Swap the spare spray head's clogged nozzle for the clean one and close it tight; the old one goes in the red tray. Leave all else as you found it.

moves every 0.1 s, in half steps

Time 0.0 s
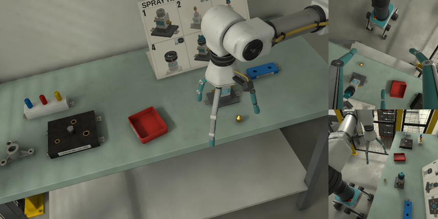C547 R522681408500600500401500489175t500404700i583548700m417548700e611620427

R499498498
B501502505
B504506518
R496500498 B508512535
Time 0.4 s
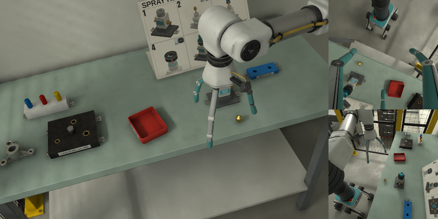C547 R518680406499600500401499485175t500404700i583548700m417548700e607620428

B512518550
B514523561
B515525566
B514524566
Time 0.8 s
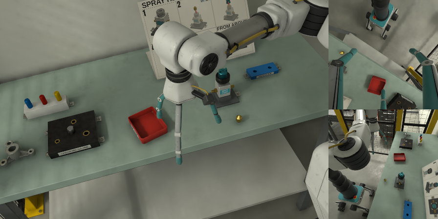C547 R492681396500600500405500467175t500404700i583548700m417548700e578620432

B513521561
B511516550
B508511534
B504505517
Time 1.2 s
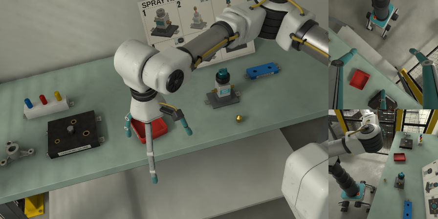C547 R476681385501600500410500455175t500404700i583548700m417548700e555620434

hold
hold
hold
hold
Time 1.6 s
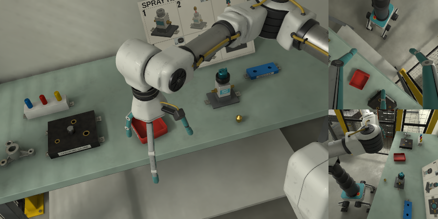C547 R477681386500600500411500455175t500404700i583548700m417548700e554620434

hold
hold
hold
hold
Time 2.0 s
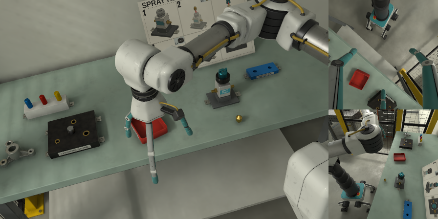C547 R477681385500600500411500455175t500404700i583548700m417548700e554620434

R504498507500508500500t500501500i499499500m501499500
R510498515500518500500t500507500i494497500m506497500
R519498528500530500500t500512500i490494500m510494500
R524500537500538500500t500511500i490495500m510495500
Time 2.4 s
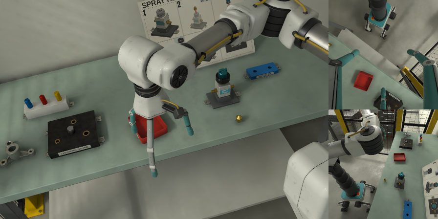C547 R479681389500600500406500466160t500414700i575543700m425543700e556620435

R529498543500544500500t500511500i491495500m509495500
R531498547500546500500t500511500i490495500m509495500
R531498547500548500500t500511500i491494500m509494500
R531498547502548499500t500511500i491494500m509494500
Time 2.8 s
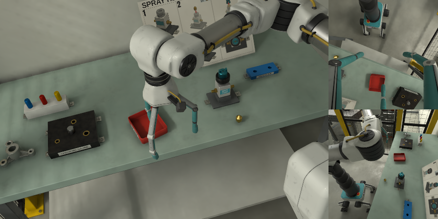C547 R484681397500600499400499493133t500427700i563537700m436537700e563620440

R531498547502548499500t500511500i491494500m509494500
R531498547502546499500t500511500i490495500m510495500
R531498547500546500500t500511500i490495500m510495500
R531498547500548500500t500511500i490495500m510495500
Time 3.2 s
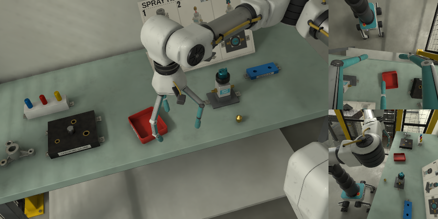C547 R489681406500600500402500522106t500442700i551530700m448530700e571620444

R531498547500548500500t500511500i490494500m510494500
R531498547499548498500t500511500i490494500m510494500e544490516
R530498545499548498500t500512500i490494500m510494500e544494516
R530498545500548500500t500511500i490494500m510494500e546492515
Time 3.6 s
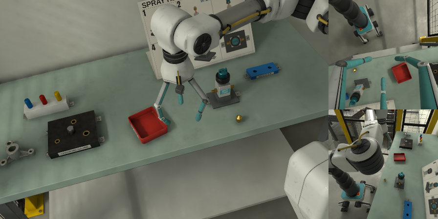C547 R495680415500600499413500549077t500456700i539523700m461523700e579618448

R530500545502548499500t500505499i493496499m507496499
R529498548502546499500t500517497i479488496m521488496
R530498545500546500500t500501500i498499500m502499500
R531498547500548500500
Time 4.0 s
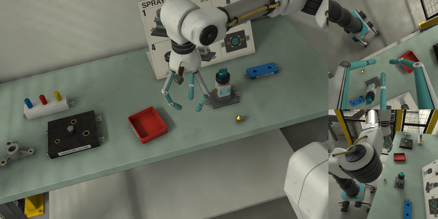C547 R500681423500600500430500572051t500467699i527516698m473516698e586618450

R531498547500548500500
R531498547502548499500
R529498548502548499500
R528498546502548499500i501500500
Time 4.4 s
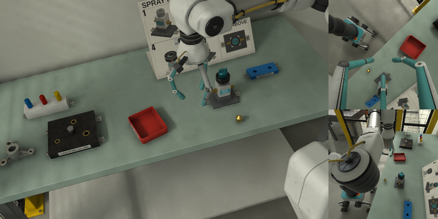C547 R506681432500600500454500589063t500462700i533519700m467519700e594618452

R529498548500548500500
R531498547500546500500
R531498547500548500500
R530498545500548500500
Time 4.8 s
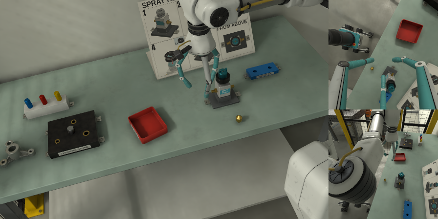C547 R511681441500600499482500598064t500462700i533519700m467519700e601618453

R530498545502548499500
R531498547502546499500e536494503
R531498547502546499500e534494501
R531498547500548500500e534494501
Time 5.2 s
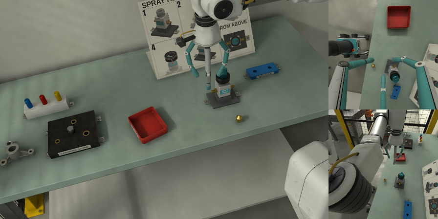C547 R516681450500600500510500600064t500462700i533519700m467519700e607617453

R530500545500548500500
R529500548500548500500
R530500545500548500500
R531498547502548499500
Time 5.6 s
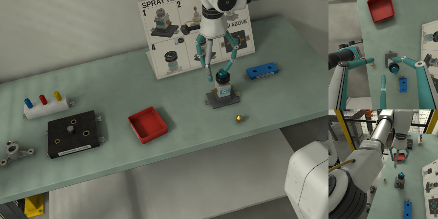C547 R522681458500600499538501592064t500462700i533519700m467519700e612617453

R531498547502548499500
R530500545502546499500
R529502543500546500500
R528502542500542500500
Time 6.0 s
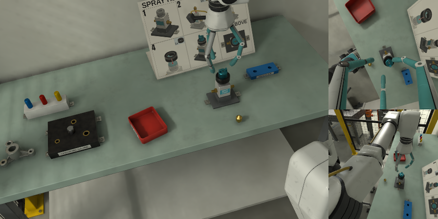C547 R527681467500600499563500578064t500462700i533519700m467519700e617617453

R522504533500536500500
R516504523502526499500
hold
R502500503502506499500
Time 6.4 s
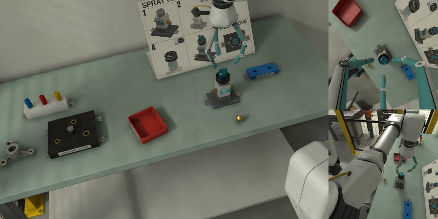C547 R530682471500600500573500568064t500462700i533519700m467519700e619618453

hold
hold
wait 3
R497494492
hold
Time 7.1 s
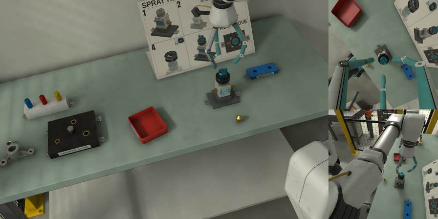C547 R530682471500600500574500568064t500462700i533519700m467519700e619618453

hold
hold
hold
R499508498500506500500t500501500i498499500m502499500
R499520498500514500500t500507499i492495499m508495499
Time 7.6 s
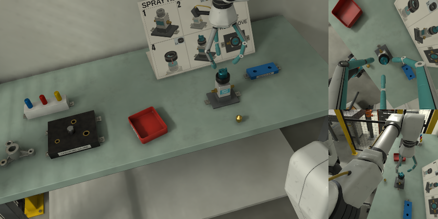C547 R529683471500600500575500566062t500462700i532519700m468519700e619618453

R500536500500522500500t500502500i498499500m501499500
R501546502500528500500e508516502
R501554502500530500500
R502556499500532500500i502501500
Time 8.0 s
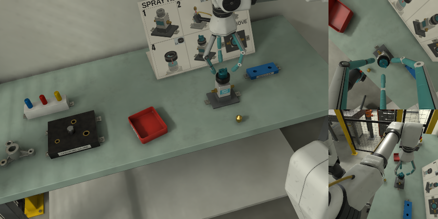C547 R530691471500600500585500553059t500464700i531518699m469518699e620620454

R501552497501526502500
R501544497500520500500
R498534497500512500500
R498526497
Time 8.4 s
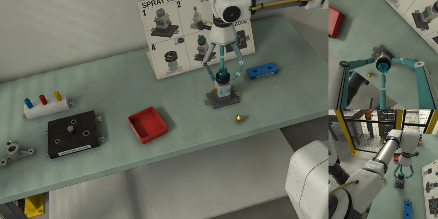C547 R530699471500600499590500543060t500464700i532518699m469518699e620624454

hold
hold
R501500497
hold
hold
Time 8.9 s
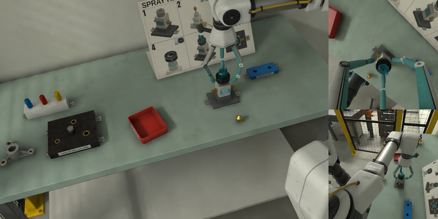C547 R530701471500600499590500543060t500464700i532518699m469518699e620626454

R499498498t500503500i498499500m502499500
R499500498t500508500i493496500m507496500
Rt500512500i490494500m510494500
R499500498500498500500t500501500i498499500m502499500
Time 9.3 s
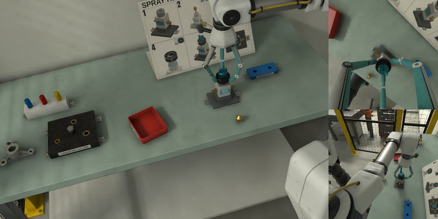C547 R530701472500600499590500543045t500472700i526515700m474515700e620626454

R499498498501488502500t500511497i487493496m514492496
R499498498501472502500t500524492i471483489m530483489
R498498497500452500500t500536486i456475479m545475479
R498496497500432500500i459474480e500500500
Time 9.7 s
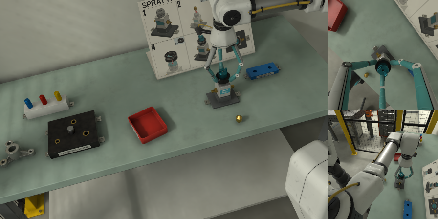C547 R530701472500600500581500559042t500474698i520517698m473511699e620626454

R499496496500412500500i462471481m546479479
R501496494500396500500i466468482m547481480
R502496496500384500500m548482480
R501496497501376502500t500533488i465469481m548480479e503506501
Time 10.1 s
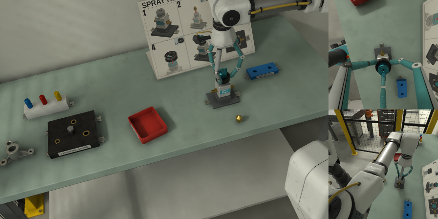C547 R530701471500600500532500595041t500474698i523514699m476514699e620627454

R499496498501372502500i462471480m545477479
R499496498501370502500
R496496498500368500500i459474480m541476480e500504500
R496496498500368500500
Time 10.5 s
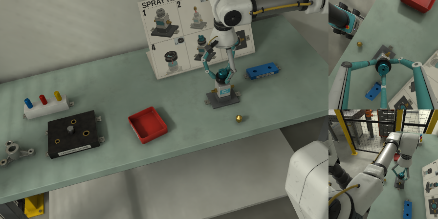C547 R530701472500600500456500590041t500473698i524513699m478515699e621628454

R496496498500370500500
R498496497500370500500e498506501
R498496497500370500500
R498496497500370500500
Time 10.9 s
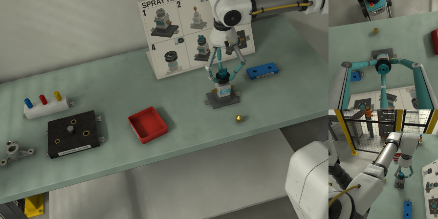C547 R530701472500600500405500533041t500473698i524513699m477514699e620628455

R498496497500370500500e500502500
R498496497500370500500i459474480m541475480
R498496497502368499500
R498496497500368500500
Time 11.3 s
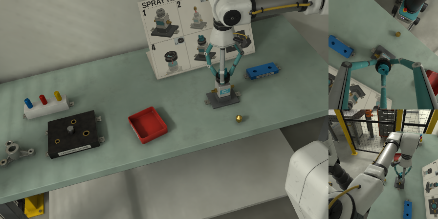C547 R530701472500600500410500456041t500473698i524514699m477514699e620629455

R498496497500368500500e500502500
R498496497500370500500
R498496497502370499500
R498496497503370501500
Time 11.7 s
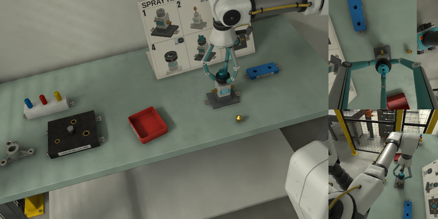C547 R530701472500600500467500405041t500473698i524514699m477514699e620630455

R498496497501370502500e504502499
R498496497500372500500
R498496497500386500500
R498496497500406500500m540474480
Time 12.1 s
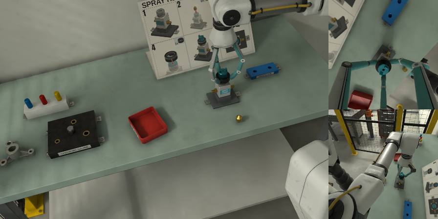C547 R530701472500600499539499408041t500473698i524514699m478514699e620630455

R499496498501442502500
R499496498501472502500
hold
hold
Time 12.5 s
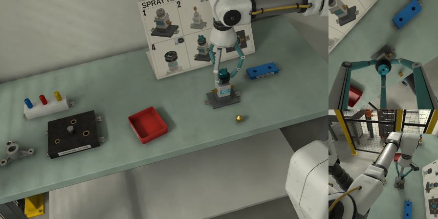C547 R530701472500600500555500417041t500474698i524514699m477514699e620631455

hold
Rt500525493i468479487m532480487
Rt500509498i489493497m511493497
Rt500499500i501500500m499500500
R499496498500504500500t500499500i501501500m499501500
R499496496500526500500t500498500i501500500m499500500
R499498496500556500500t500498500i501500500m499500500e504494499
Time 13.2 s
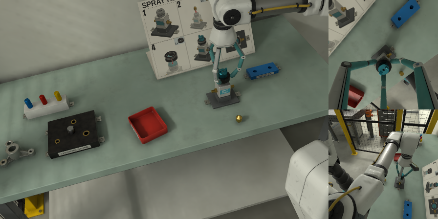C547 R530701472500600500548500412047t500471698i527515699m475516699e620631455

R499498496502590499500t500496500i502501500m497501500
R501498497501614497500i502502500
R499498498499628498500
R499498498500634500500i502501500m498501500e504496499
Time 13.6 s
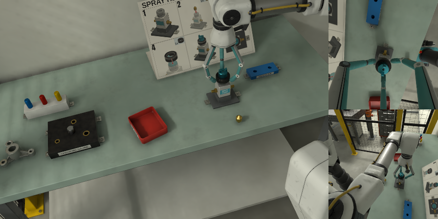C547 R530701472500600500483500401053t500467698i529517699m472517699e620630455

R499498498500636500500t500498501
R501496497500636500500m498500500
R499498496500636500500
R501498497500636500500m499500500e500494500
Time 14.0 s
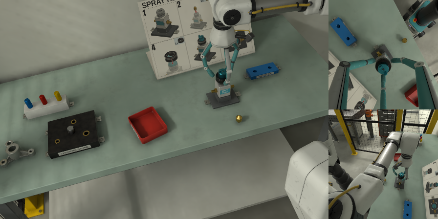C547 R530701472500600500417500445056t500465699i530517699m470517699e620629455

R501498497500636500500
R498498497500636500500
R498498497500636500500
R498498497500636500500e500498500
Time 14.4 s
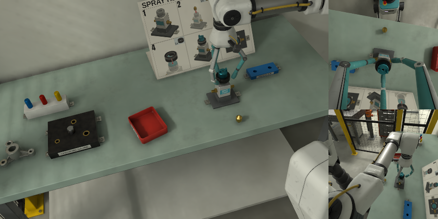C547 R530701472500600500403500523056t500465699i530517699m470517699e620629455

R499496498500636500500
R499496498500636500500
R501496497500636500500e500496500
R499498496500636500500
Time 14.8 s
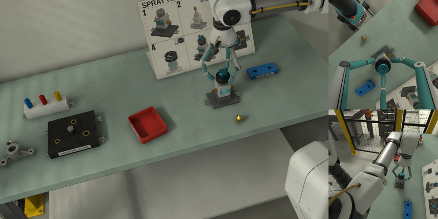C547 R530701472500600500451500587056t500465699i530517699m470517699e620628455

R499498496500634500500e502490499
R499498496500634500500
R499498498500636500500
R499498498500636500500
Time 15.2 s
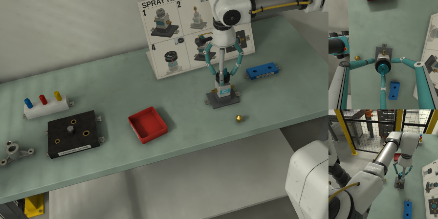C547 R530701472500600500529500596056t500465699i530517699m470517699e620627454

R499498498500636500500e500496500
R499498496500632500500
R499496496500618500500
R498496497500596500500
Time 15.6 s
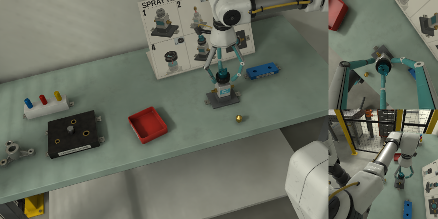C547 R530701471500600499587500549056t500465699i530517699m470517699e620626454

R499496498500560500500
R499498498
hold
hold
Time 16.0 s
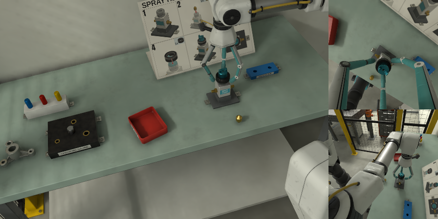C547 R530701472500600499595500532056t500465699i530517699m470517699e620626454

hold
Rt500505500i496498500m504498500
Rt500511500i491495500m509495500
Rt500503500i496498500m504498500
Rt500508498i489493497m512493497
Rt500514495i481489493m520488493
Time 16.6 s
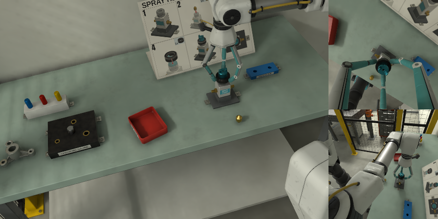C547 R530701472500600499595500532044t500472699i525514699m475515699e620626454

Rt500518495i477486492m524486492
R498496497502486499500i478487493e502492499
R498496497502460499500
R498496497500428500500
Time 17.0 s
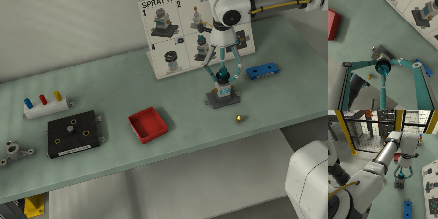C547 R530701472500600500589500545043t500473698i523515698m475514699e620625454

R501496497500398500500
R501496497500378500500
R501496497501368502500e503506501
R499496498500364500500
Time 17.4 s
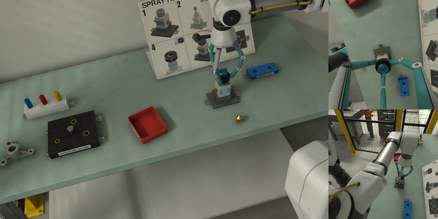C547 R530701472500600500538500593042t500473698i523514698m475514699e620627454

R499496498500364500500
R499496498500364500500e498508501
R499496498500364500500
R501496497500364500500i480486493e504500499
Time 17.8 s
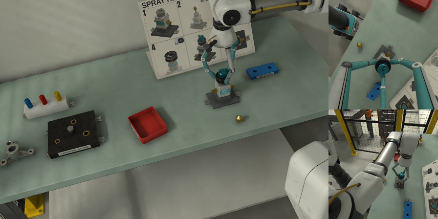C547 R530701472500600500458500591042t500472699i523514698m475513699e620628455

R499496498500364500500
R499496498500364500500
R499496498500364500500
R499496498500364500500e504504499
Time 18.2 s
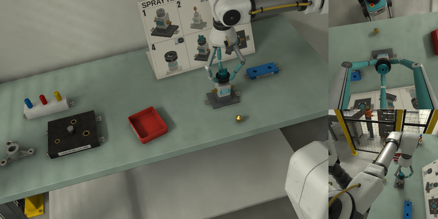C547 R530701472500600500405500532042t500472699i524513699m476514699e620628455

R499496498500364500500
R499496498500364500500
R498496497500364500500
R498496497500364500500e504502499
